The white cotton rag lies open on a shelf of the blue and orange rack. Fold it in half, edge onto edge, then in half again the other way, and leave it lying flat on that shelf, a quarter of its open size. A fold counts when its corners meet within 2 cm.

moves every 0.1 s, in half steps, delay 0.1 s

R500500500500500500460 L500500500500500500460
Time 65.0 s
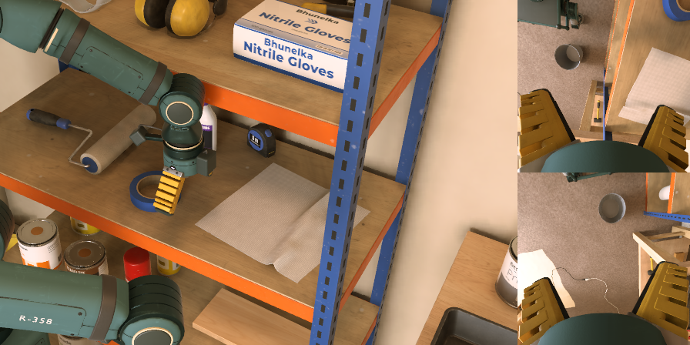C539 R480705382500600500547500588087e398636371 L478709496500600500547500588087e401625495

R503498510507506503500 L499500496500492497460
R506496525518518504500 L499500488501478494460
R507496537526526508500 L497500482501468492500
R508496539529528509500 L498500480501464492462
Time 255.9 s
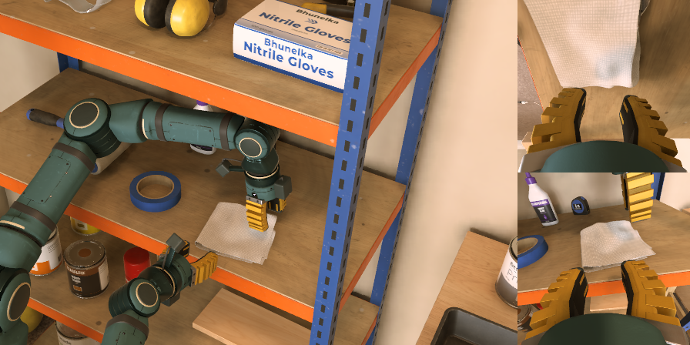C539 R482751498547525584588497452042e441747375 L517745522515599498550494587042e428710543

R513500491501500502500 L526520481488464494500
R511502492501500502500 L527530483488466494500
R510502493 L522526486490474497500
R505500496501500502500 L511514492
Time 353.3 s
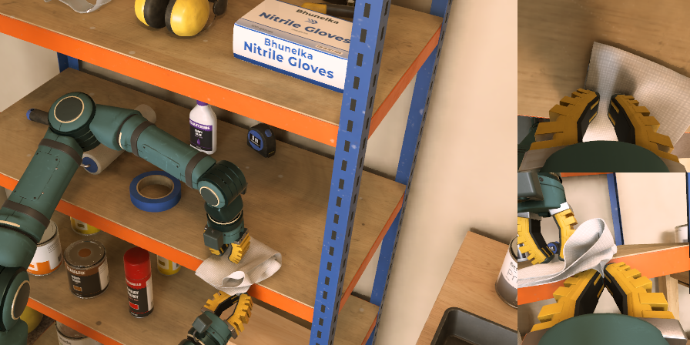C539 R504767487559469574578500438001e439770375 L497758510507599512588500452014e421708545

hold
hold
hold
hold
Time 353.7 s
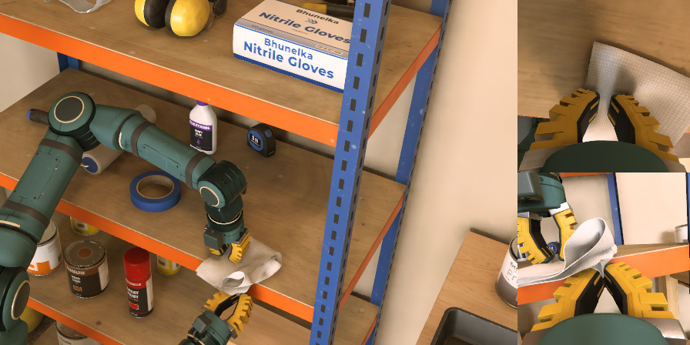C539 R504767487559469574578500438001e439770375 L497758510507599512588500452014e421708545

hold
hold
R502500499499500498500
R502500499494502495500
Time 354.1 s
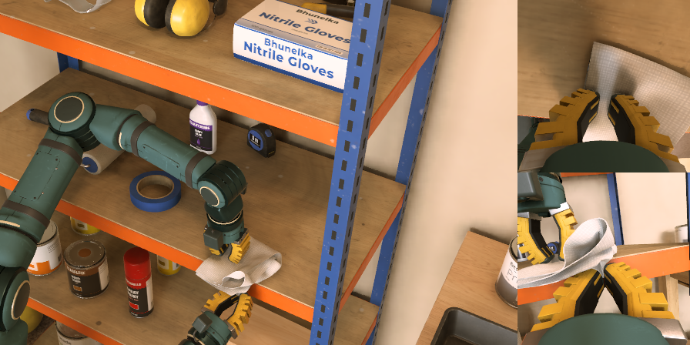C539 R504767487559469574578500438001e439770375 L497758510507599512588500452014e421708545

R503498498490504490500
R502498499488506487500
R503498498487506485500
R502498499484506482500
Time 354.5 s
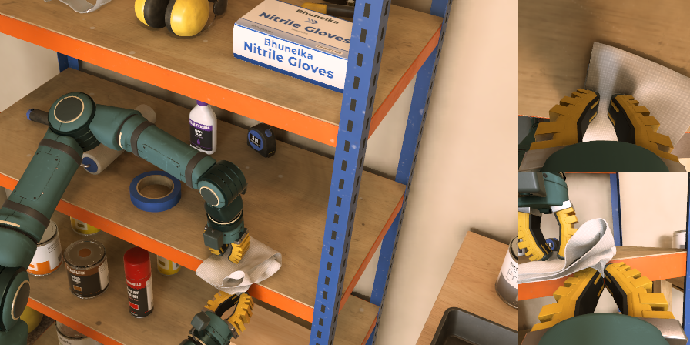C539 R504767486559470575576490436001e439767375 L497758510507599512588500452014e421708545

R503496498483508480500
R503494498482508479500
R503494498479508478500
R505494496478510476500
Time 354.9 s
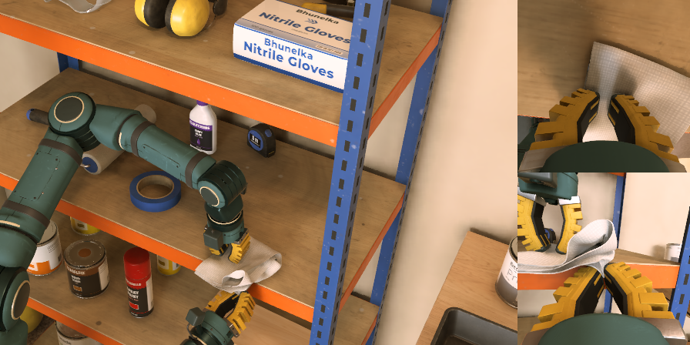C539 R505766486559471575570471434001e440762375 L497758510507599512588500452014e421708545

R505494496480510475500
R503496498480510475500
R502494496477510475500
R500494497477508475500
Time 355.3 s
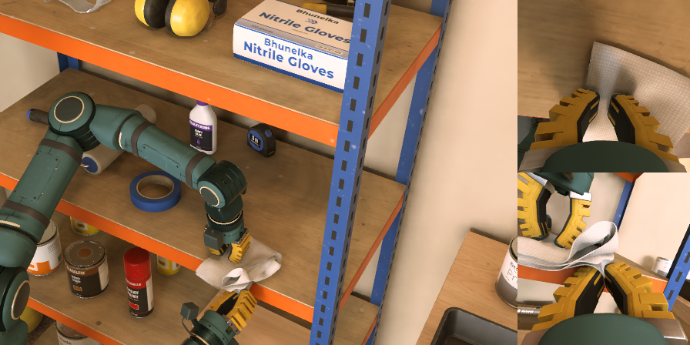C539 R505765485559472575559452435001e440758375 L497758510507599512588500452014e421708545

R502492496477510475500
R503494498478510476500
R503492498478510476500
R503492498480508475500
